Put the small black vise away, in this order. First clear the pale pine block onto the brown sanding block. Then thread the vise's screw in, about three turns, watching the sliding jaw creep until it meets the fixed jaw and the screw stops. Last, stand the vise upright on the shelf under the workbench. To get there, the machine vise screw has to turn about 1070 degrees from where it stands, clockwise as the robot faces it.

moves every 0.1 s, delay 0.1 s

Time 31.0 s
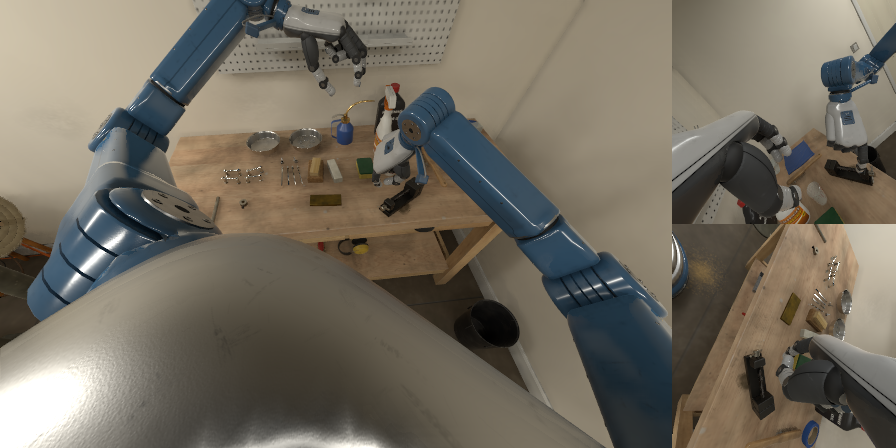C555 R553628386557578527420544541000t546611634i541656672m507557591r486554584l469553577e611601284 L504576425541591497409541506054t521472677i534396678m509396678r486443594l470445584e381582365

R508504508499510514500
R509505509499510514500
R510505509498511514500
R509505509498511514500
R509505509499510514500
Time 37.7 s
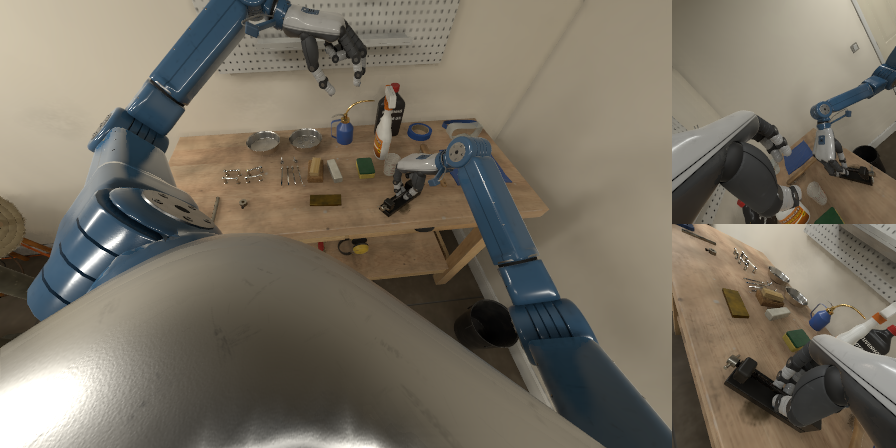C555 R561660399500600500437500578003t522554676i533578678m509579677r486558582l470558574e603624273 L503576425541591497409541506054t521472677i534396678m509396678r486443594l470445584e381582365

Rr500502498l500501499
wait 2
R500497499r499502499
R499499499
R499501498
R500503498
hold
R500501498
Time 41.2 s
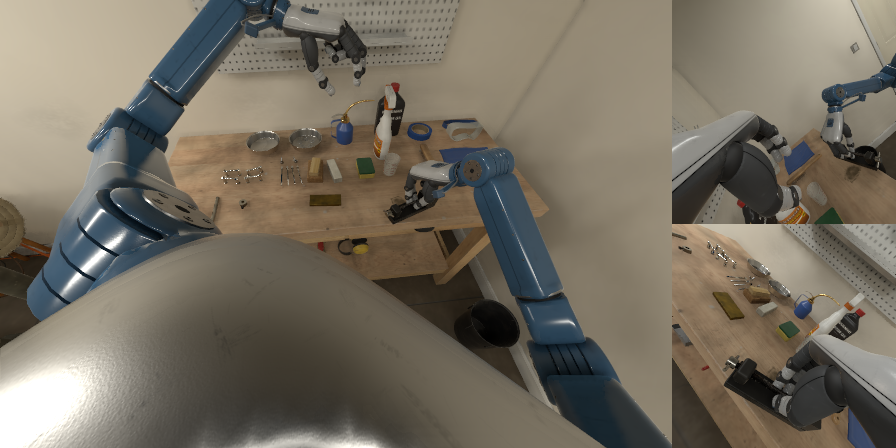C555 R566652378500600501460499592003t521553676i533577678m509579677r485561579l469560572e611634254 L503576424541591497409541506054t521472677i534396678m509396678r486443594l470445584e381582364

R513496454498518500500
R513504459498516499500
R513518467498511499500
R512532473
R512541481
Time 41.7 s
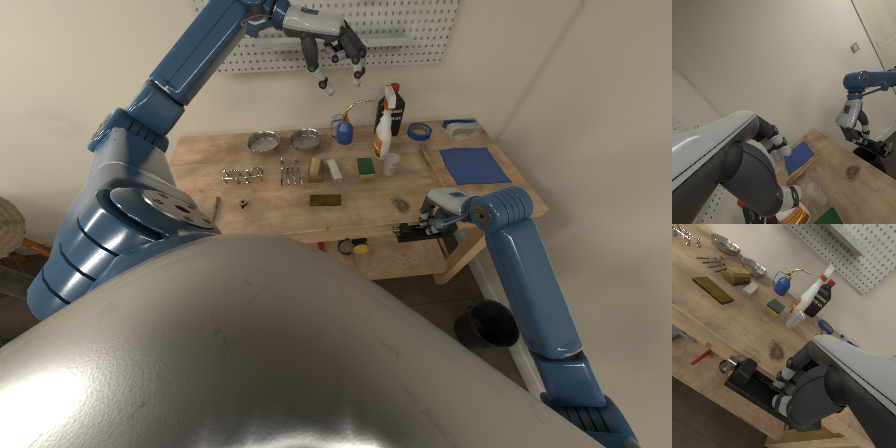C555 R573657356500600502490498599003t522553676i533577678m509579677r485561579l469560572e614644232 L503576425541591497409541506054t521472677i534396678m509396678r486443594l470445584e381582365

R512542487
R511542491
R509542493
R509543495
R511543496
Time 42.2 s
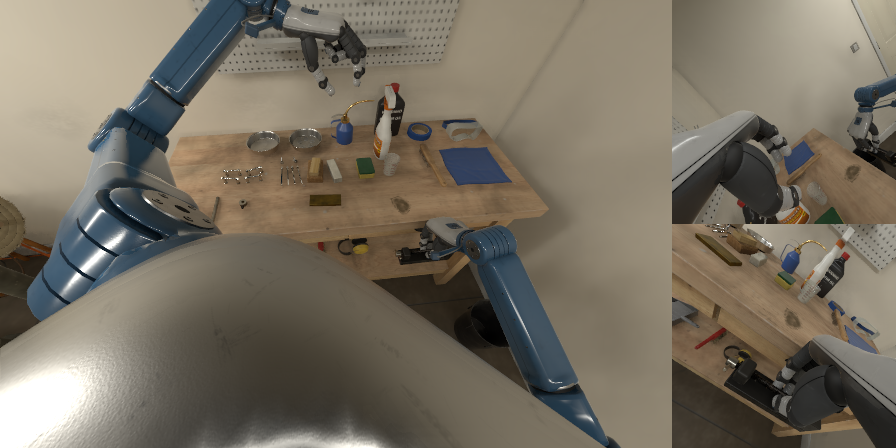C555 R579684350500600499490501599004t521553676i533578679m509579677r485561579l469560572e612650217 L503577425541591497409541506054t521472677i534396678m509396678r486443594l470445584e381582365

R511540498501501500500
R508534500
R504526502
R502520502
R501512501
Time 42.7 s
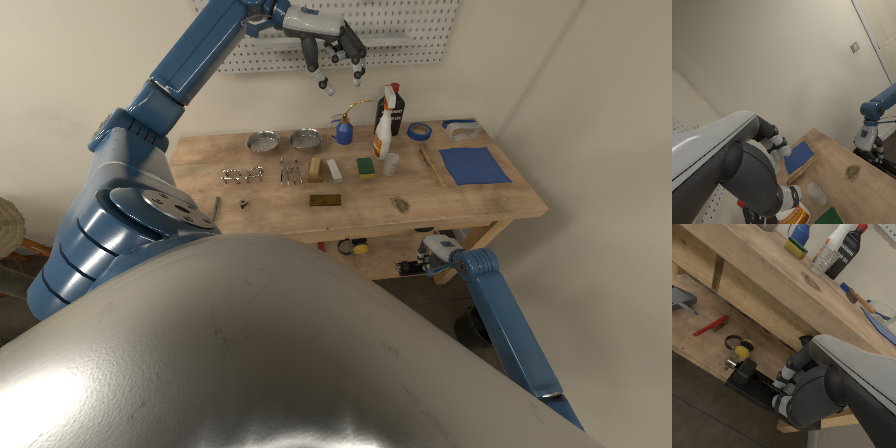C555 R584708350500600499490501600004t521553676i533578679m509579678r485561579l469560572e609653212 L503577425541591497409541506054t521472677i534396678m509396678r486443594l470445584e381582365

R502504501
R501496501
hold
hold
hold
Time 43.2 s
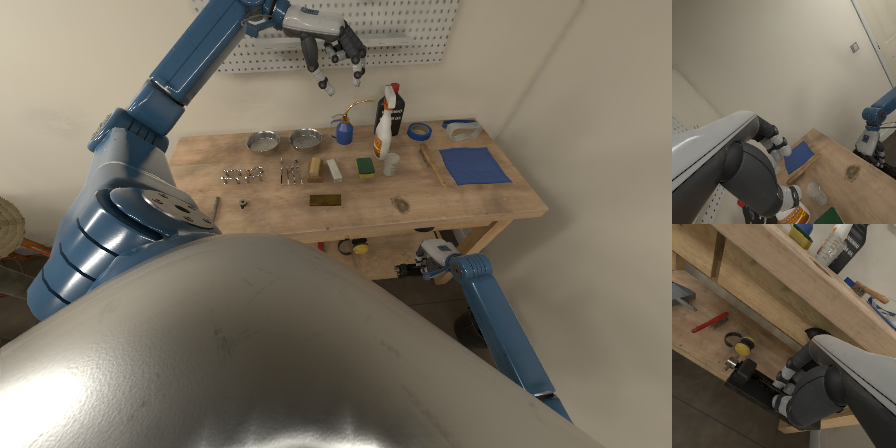C555 R585715351500600499490501600004t521553676i533578679m509579678r485561579l469560572e607654212 L503577425541591497409541506054t521472677i534396678m509396678r486443594l470445584e381582365

hold
hold
R500492499
hold
hold
R500491500
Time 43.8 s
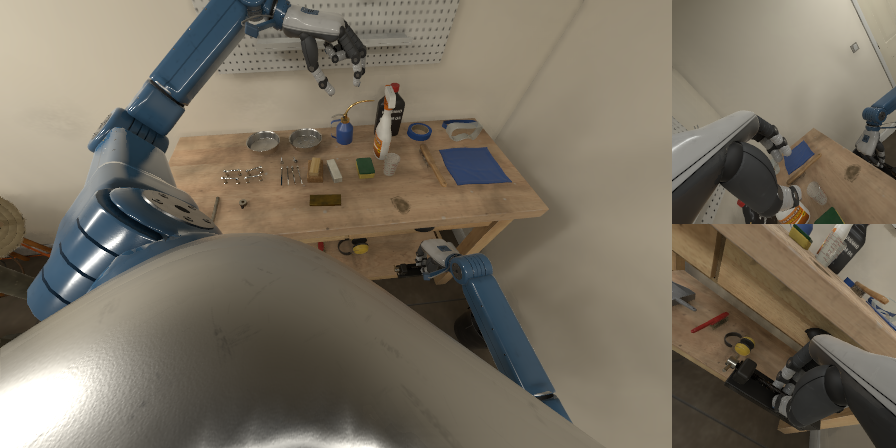C555 R585715351500600500490500600004t521553676i533578679m509579678r485561579l469560572e607654212 L503577425541591497409541506054t521472677i534396678m509396678r486443594l470445584e381582365

hold
hold
L499498497
R500492498
R500493498e503500503
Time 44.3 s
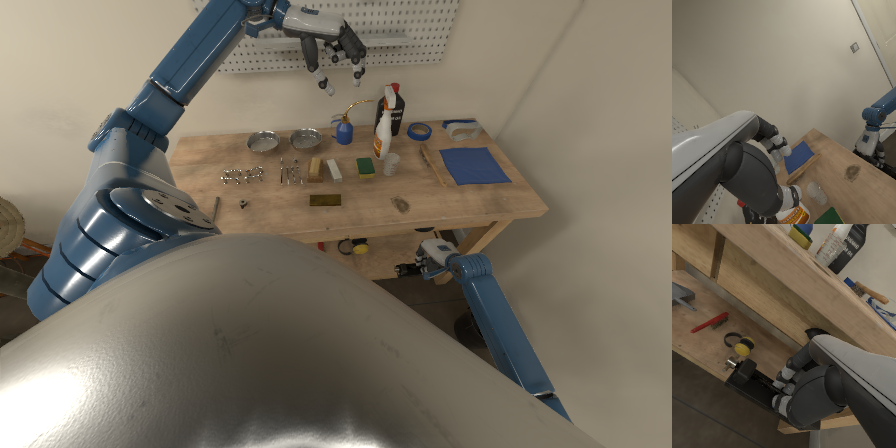C555 R585715351500600500490500600004t521553676i533578679m509579678r485561579l469560572e607654212 L503577425541591497409541506054t521472677i534396678m509396678r486443594l470445584e381582365

R500495499e503502504
R500496499e502504504
R500497499e503504504 Le505506504
R500499499e503506504 Le506507505
R500500499e502507504 L499497497e506509505
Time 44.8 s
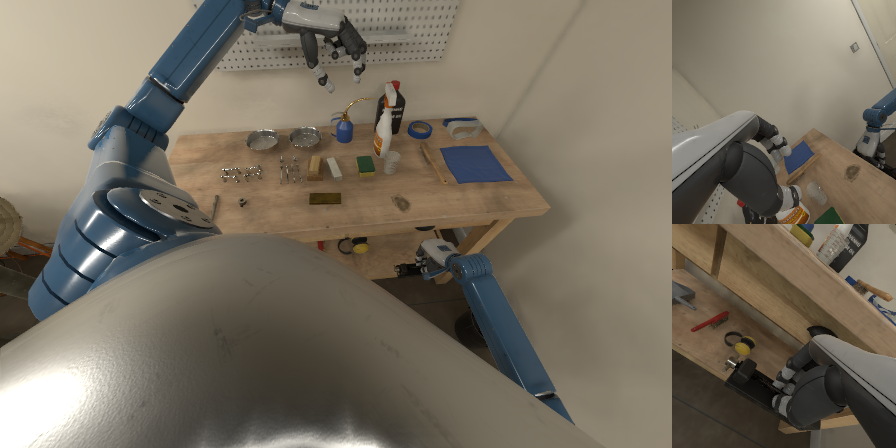C555 R585715351500600500491500600004t521553676i533578679m509579678r485561579l469560572e608653212 L503574425541591497409541506054t521472677i534396678m509396678r486443594l470445584e381581365

R500501499e502509504 Le507510506
R500502499e502510504 Le508510506
R500503499e502511504 Le508512506
R499504499e501512503 Le509512507
R500505499e501513503 Le509513507
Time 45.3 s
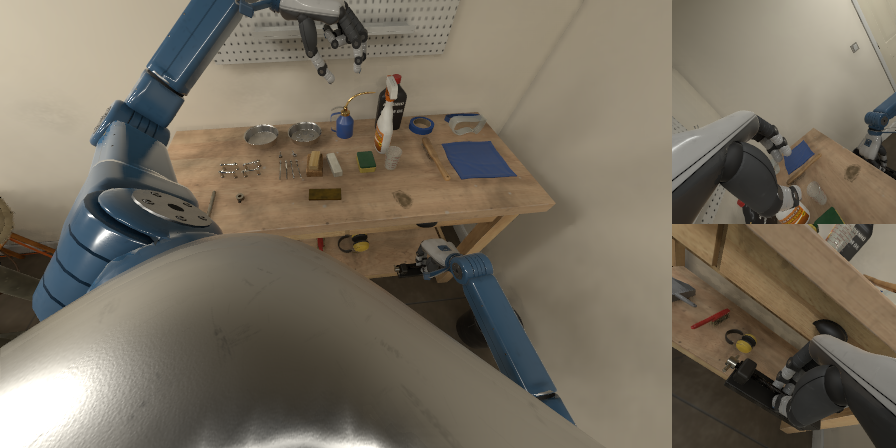C555 R585715351500600500490500600004t521553676i533578679m509579678r485561579l469560572e608653212 L503568425541591497409541506054t521472677i534396678m509396678r486443594l470445584e383579367

R500507499e501514503 Le510514507
R500508499e502515504 Le510515508
R499509499e502517504 Le511515508
R500509499e502518503 Le512516509
R500510499e501518503 L500497498e512517509
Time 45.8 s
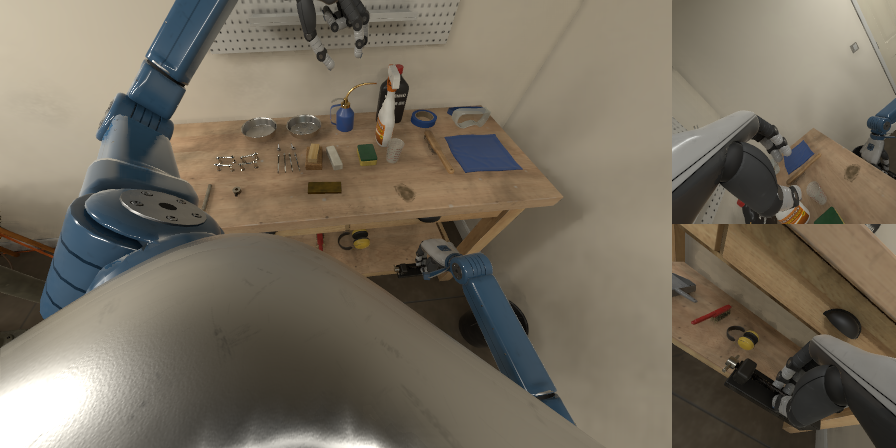C555 R585715351500600500490501600004t521553676i533578679m509579678r485561579l469560572e608652212 L503559425540591497409541506054t521472677i534396678m509396678r486443594l470445584e385576370

R500511499e501518503 Le513517509
R500512499e501519503 Le513517509
R500512499e502520503 Le513517509
R500512499e502520503 Le514517509
R500513499e501520503 Le514516509
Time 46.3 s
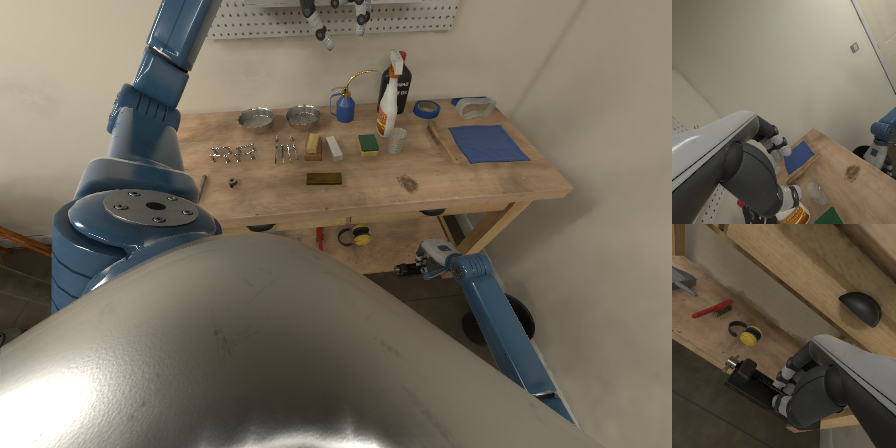C555 R585715351500600500490500600004t521553676i533578679m509579678r485561579l469560572e608652212 L503548425541591497409541506054t521472677i534396678m509396678r486443594l470445584e390573374

R500514499e501520503 Le514516509
R500515499e501520503 Le515516509
R500514500501500500500e501520503 Le515515509
R500514500e501520503 Le514514509
R499514499e501520503 Le515514509
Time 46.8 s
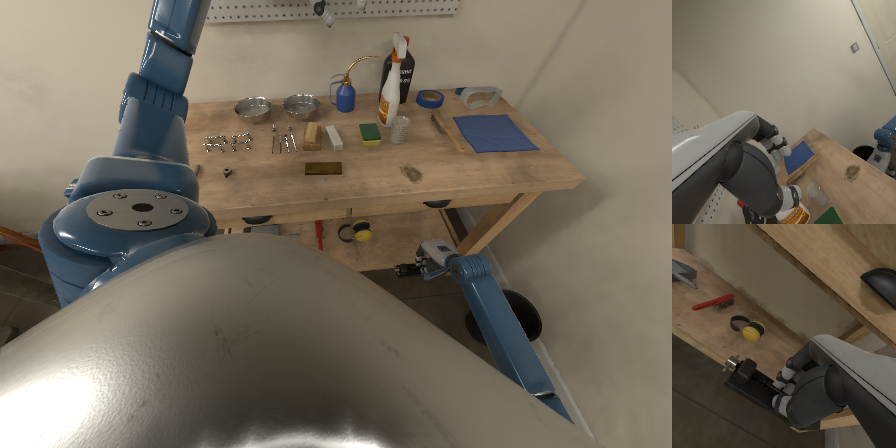C555 R585716351500600500490500600004t521553676i533578679m509579678r485561579l469560572e608653212 L503536425541591497409541506054t521472677i534396678m509396678r486443594l470445584e396569378

R500514498e501520503 Le515514509
R500513499e501520503 Le515513508
R500512499e501520504 Le514512508
R500512499e501520504 Le515512508
R500511499e501520504 Le515512507
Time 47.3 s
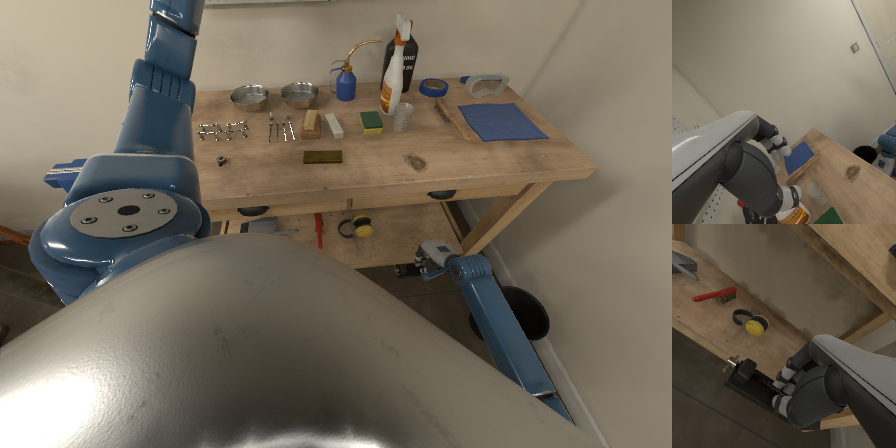C555 R585716351500600500490500600004t521553676i533578679m509579678r485561579l469560572e607653212 L503525425541591497409541506054t521472677i534396678m509396678r486443594l470445584e402564382

R500511499e502519504 Le514511507
R500511500e502519504 Le514510507
R500513500e501520504 Le514510506
R500512499e501520503 Le514510506
R500512499e501520503 Le514509506
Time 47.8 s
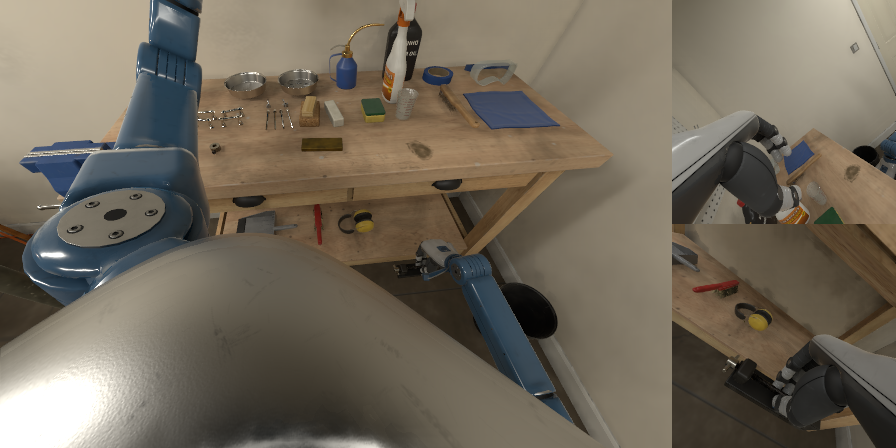C555 R585716351500600500490500600004t521553676i533578679m509579678r485561579l469560572e608653212 L503513425541591497409541506054t521472677i534396678m509396678r486443594l470445584e409558385

R500512499e501520503 Le514509505
R500512499e501520504 Le514508505
R500511500e502519504 Le514508505
R500510500e502519504 Le514507504
R500509499e502519503 Le513507504
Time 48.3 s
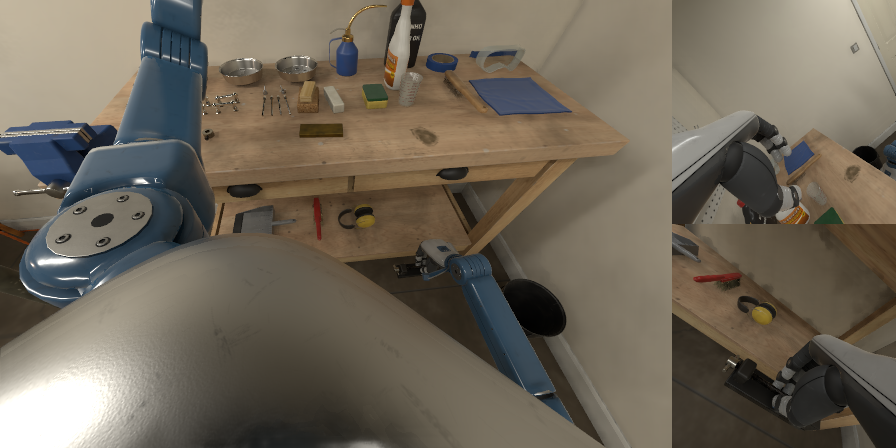C555 R585716351500600500490500600004t521553676i533578679m509579678r485561579l469560572e608653212 L503502425541591497409541506054t521472677i534396678m509396678r486443594l470445584e415550388

R500509499e502519503 Le513507503
R500508499e502519503 L500499497e512506503
R500507500e502516504 Le511505502
R500505500e502514504 Le510504502
R500504500e501512503 Le509503501
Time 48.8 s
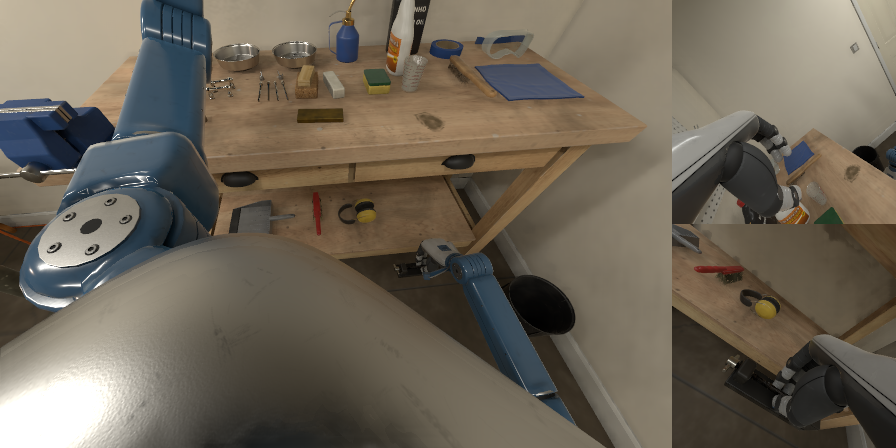C555 R585715351500600500490500600004t521553676i533578679m509579678r485561579l469560572e608653212 L503492425541591497409541506054t521472677i534396678m509396678r486443594l470445584e421543389

R499503499e501511503 Le508504501
R500503499e501510503 Le508503501
R500502500e501509503 Le507503501
R500500500e501508503 Le506503501
R500498500e500507503
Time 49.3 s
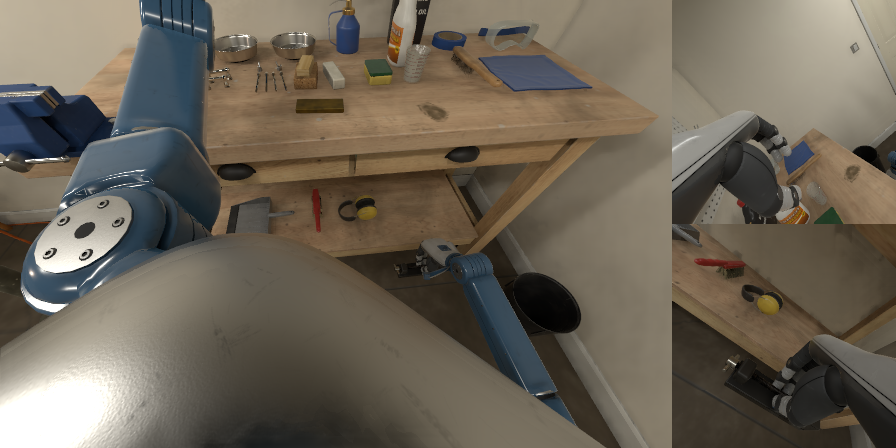C555 R585715351500600500490500600004t521553676i533578679m509579678r485561579l469560572e608653213 L503486426541591497409541506054t521472677i534396678m509396678r486443594l470445584e425538389

R500497499e500506503
R500497499e500504503
R500495500e501502503
R500494500e501501503
Re501500503
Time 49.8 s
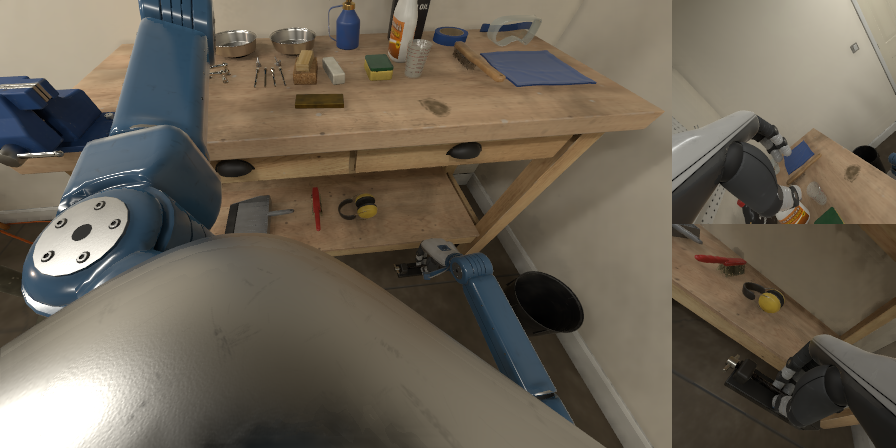C555 R585715351500600500490500600004t521553676i533578679m509580678r485561579l469560572e607654213 L503483425541591497409541506054t521472677i534396678m509396678r486443594l470445584e426535389

hold
hold
R499491508
R499492517
R497491529
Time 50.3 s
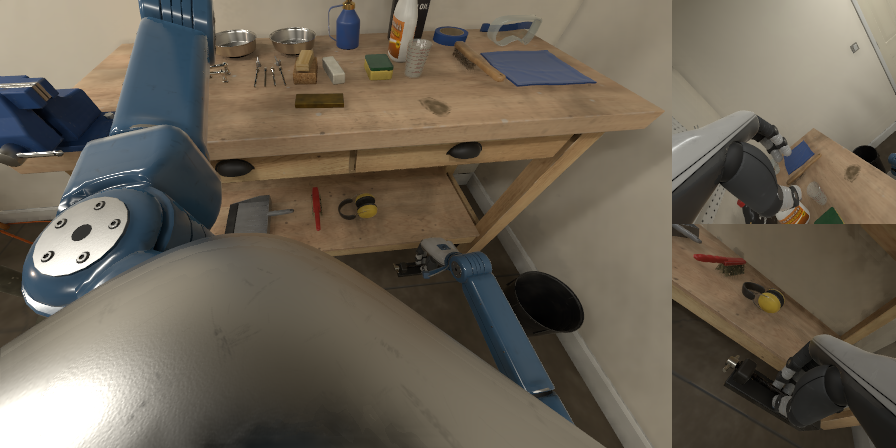C555 R585715353500600500490500600004t521553676i533578679m509579678r485561579l469560572e607654214 L503483426541591497409541506054t521472677i534396678m509396678r486443594l470445584e426535390

R495492538
R494492546
R494492550
R495492550
R495491550
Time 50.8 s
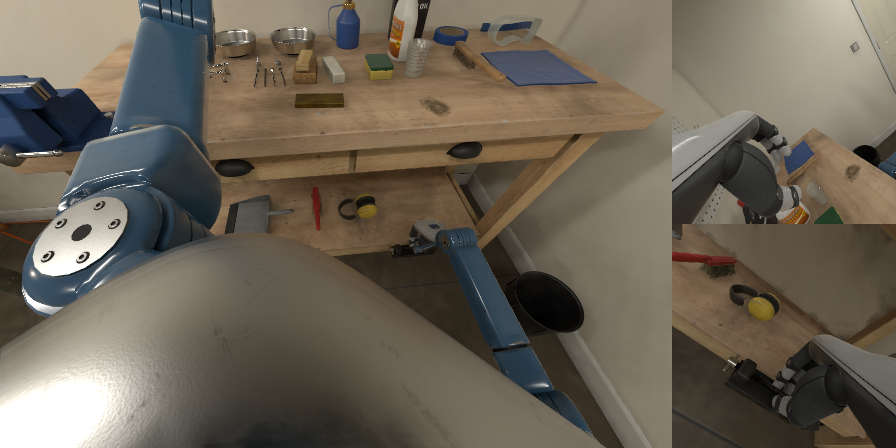C555 R582716376499600499490501600004t521553676i533578679m509580678r485561579l469560572e602651235 L503483425541591497409541506054t521472677i534396678m509396678r486443594l470445584e426535389

R496490549
R495490548
R496492542
R497495534e490478538
R498499524e498479529
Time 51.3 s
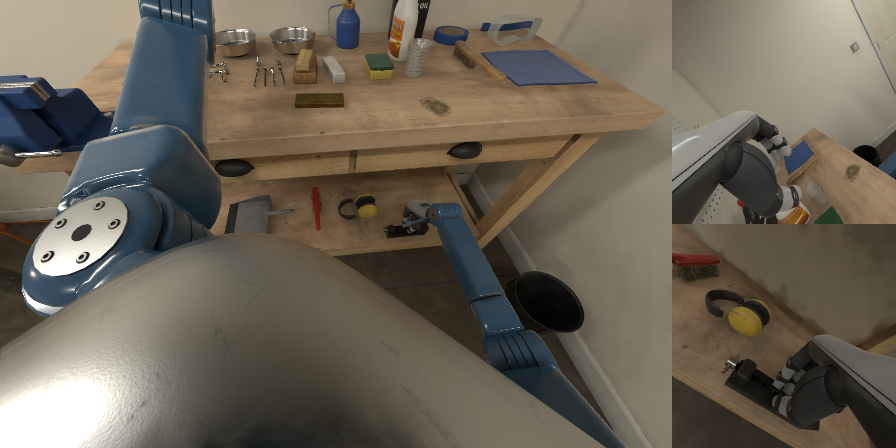C555 R580717400499600498490502599004t521553676i533578679m509580678r485561579l469560572e593641261 L503483425541591497409541506054t521472677i534396678m509396678r486443594l470445584e426535389

R499502515e501483522
R500504507e500489514
R501503502e500494508
R501498499e501498504
Re501499502
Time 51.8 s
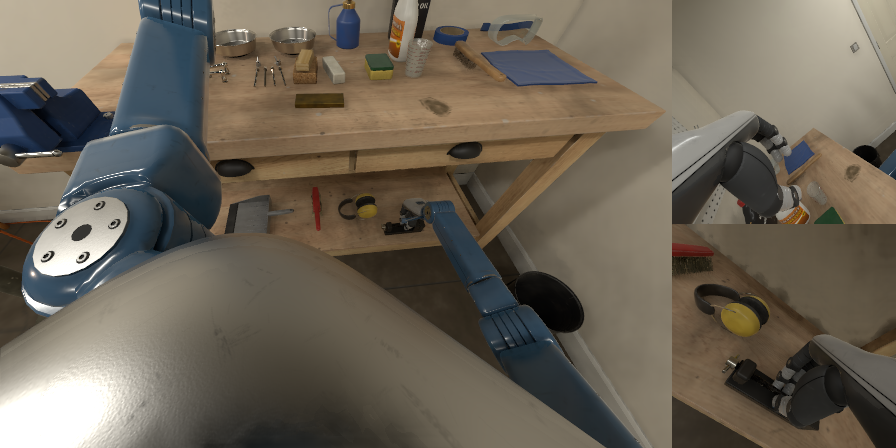C555 R579723406500600499490501600005t521553676i533578679m509580678r485561579l469560572e592633271 L503483425541591497409541506054t521472677i534396678m509396678r486443594l470445584e426535389

hold
hold
hold
R500493500e500497506
R500495500e501495507
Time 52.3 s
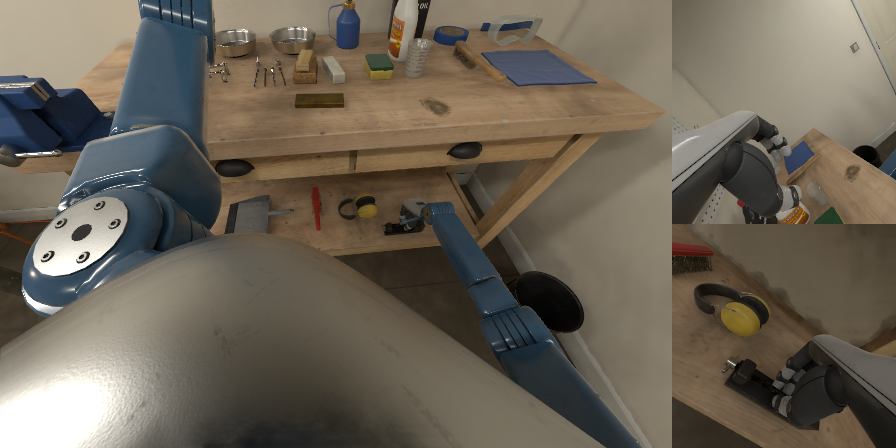C555 R580723406500600500490500600004t521553676i533578679m509580678r485561579l469560572e592633270 L503483425541591497409541506054t521472677i534396678m509396678r486443594l470445584e426535389

R500496499e502494508
R500497499e501494508
R500499498e500495507
R500501498e500495507
R500491499e497500503
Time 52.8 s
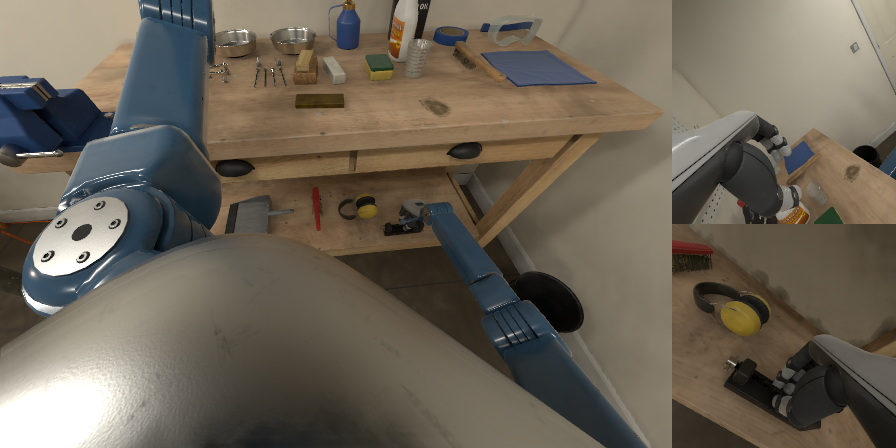C555 R579725407500600500490500600004t521554676i533579679m509580678r485561579l469560572e593631272 L503483425541591497409541506054t521472677i534396678m509396678r486443594l470445584e426535389

R500491498e496503501
Re496500503
hold
hold
R500492499
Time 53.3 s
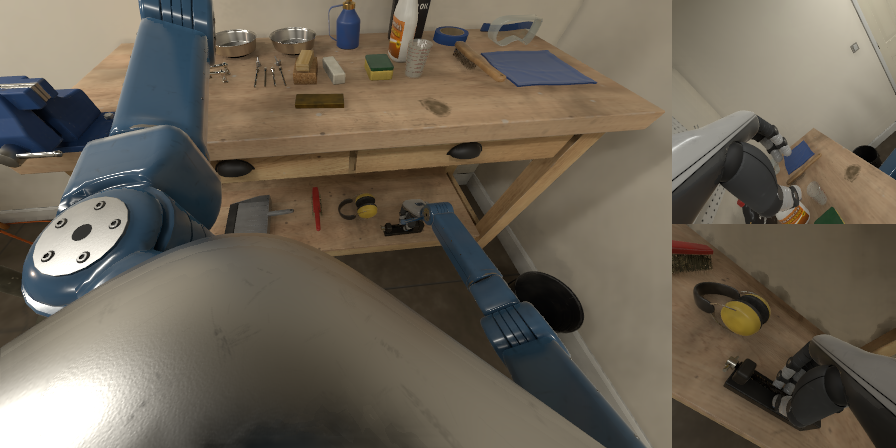C555 R579725407500600500490500600004t521554676i533579679m509580678r485561579l469560572e593632272 L503483425541591497409541506054t521472677i534396678m509396678r486443594l470445584e426535389

R500493498
R500496498e500497505
R500498498e499496507
R501498498e498497507
Re497498506
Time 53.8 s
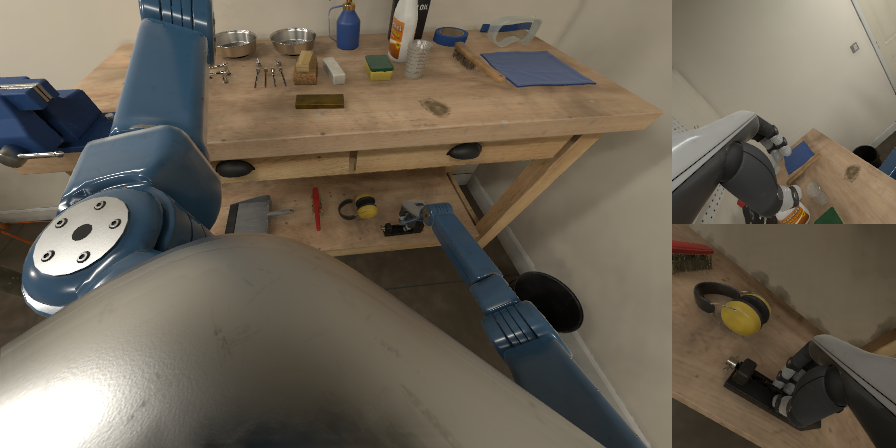C555 R579725407500600500490500600004t521554676i533579679m509580678r485561579l469560572e593631272 L503483425541591497409541506054t521472677i534396678m509396678r486443594l470445584e426536389

hold
hold
R500504499t502517494i498490496m500492496e499497506
R500503499t500505499i500497499m500497499e501495507
R501500498t500499500i500502501m500502501e502495505
Ri500503501e501495505
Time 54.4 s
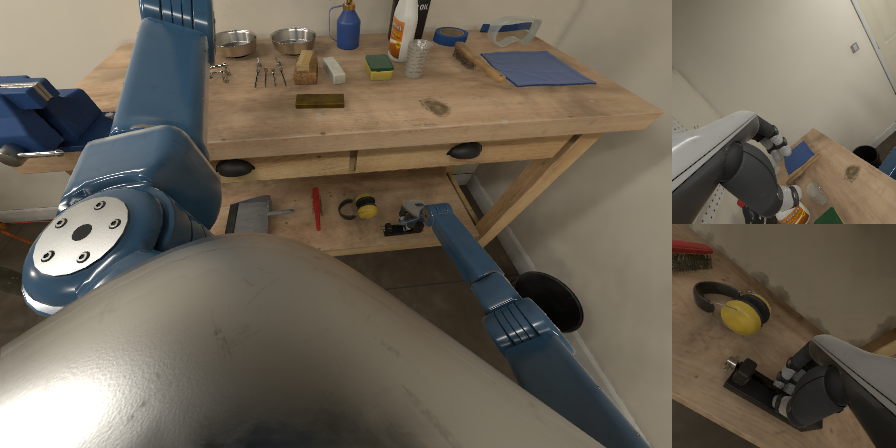C555 R580726408500600501490499600003t521553676i533577678m509579677r485561579l469560572e595630273 L503483425541591497409541506054t521472677i534396678m509396678r486443594l470445584e427535390

R501499498t500500499i500503500m500502500
Rt500500499i500503500m500502500e501494505
R501498498t500497500i500505500m500504500
R501496498t500492500i500511500m500507500r500499502l500499502e503493505
R499488499t500488501i500513500m500510500r500497509l501497507
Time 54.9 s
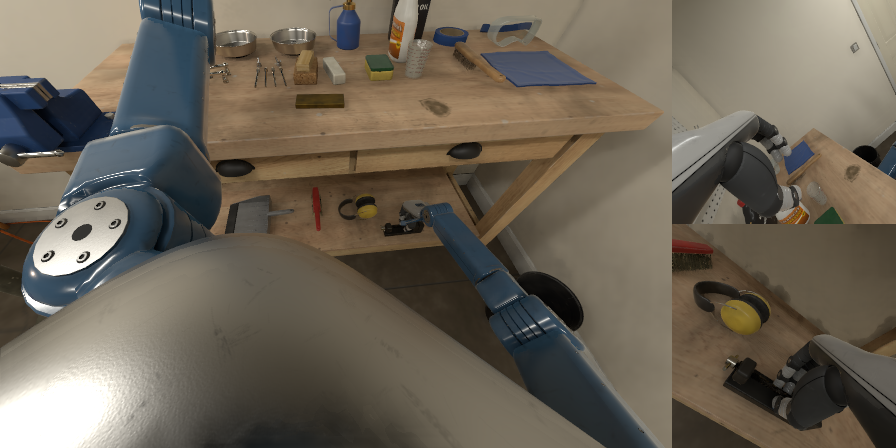C555 R580725407500600500491500600009t521551675i533581678m509583678r485561579l469560572e597628274 L503483425541591497409541506054t521472677i534396678m509396678r486443594l470445584e426535389

R499477498m500508500r500499507l500498505
R500467490t500495501r500499504l501498507
R503463479r500498505l501499506
R505472465i500499500l502498504
R505486453r500498504l501500502
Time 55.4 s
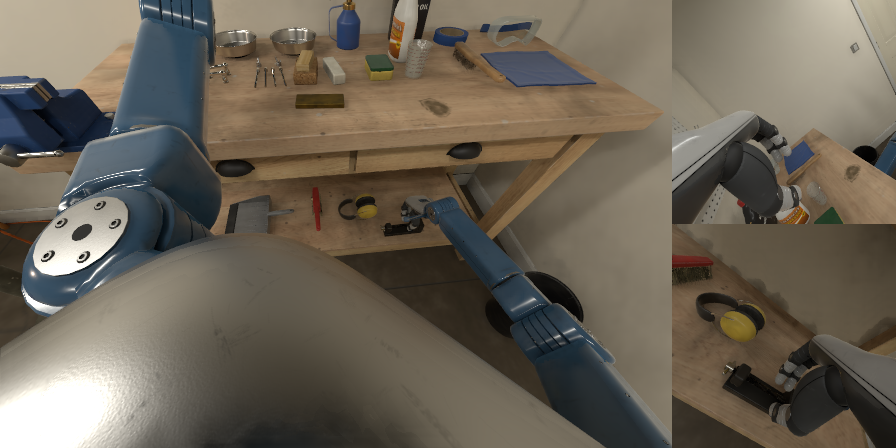C555 R580713403501600501491499600033t521539677i533594678m509593678r486558588l469556581e608627267 L503483425541591497409541506054t521472677i534396678m509396678r486443594l470445584e426536389

R505495446r500500503l500500501
R505495445
R505496450r500501502
R504497458
R503498470
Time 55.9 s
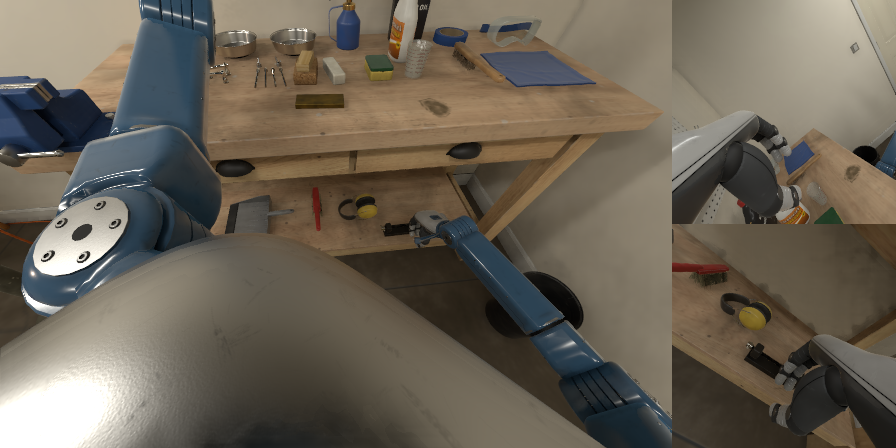C555 R583708377501600502491498600032t521539677i533593678m509593678r486557593l469556584e623633242 L503483425541591497409541506054t521472677i534396678m509396678r486443594l470445584e426536390

R502498479
R501499489
hold
hold
hold
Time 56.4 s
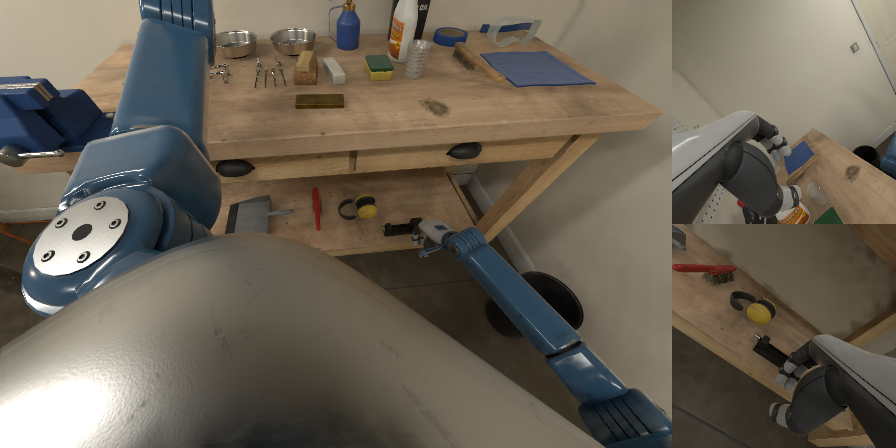C555 R584708368500600501491499600032t521539677i533593678m509593678r486557594l469556584e627633234 L503483426541591497409541506054t521472677i534396678m509396678r486443594l470445584e426536390

hold
hold
hold
hold
hold
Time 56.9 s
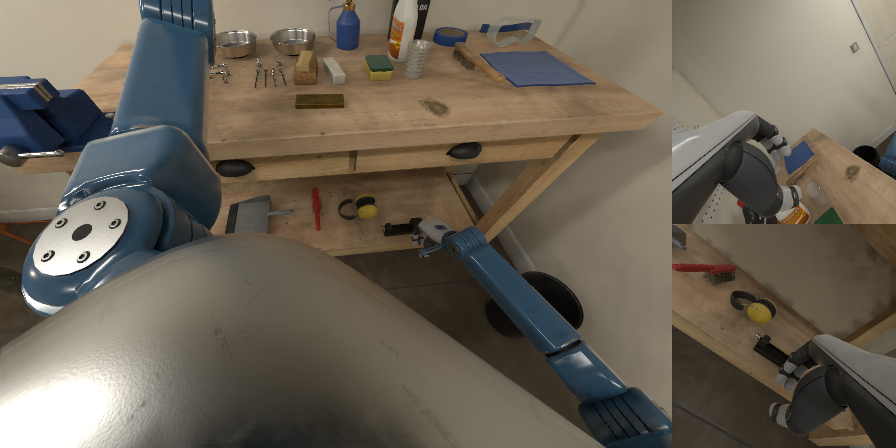C555 R584708368500600500491500600032t521539677i533593678m509593678r486557594l469556584e627633235 L503483426541591497409541506054t521472677i534396678m509396678r486443594l470445584e426536390

hold
hold
hold
hold
hold
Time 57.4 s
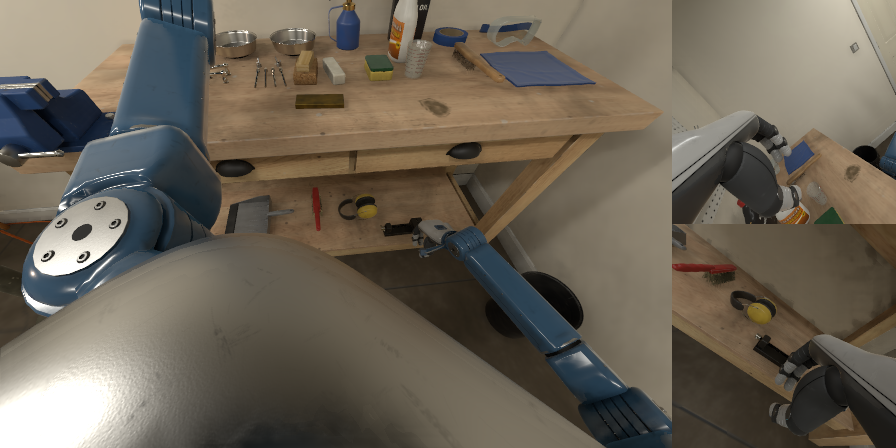C555 R584708368500600500490500600032t521539677i533593678m509593678r486557594l469556584e627633235 L503483426541591497409541506054t521472677i534396678m509396678r486443594l470445584e426536390

done
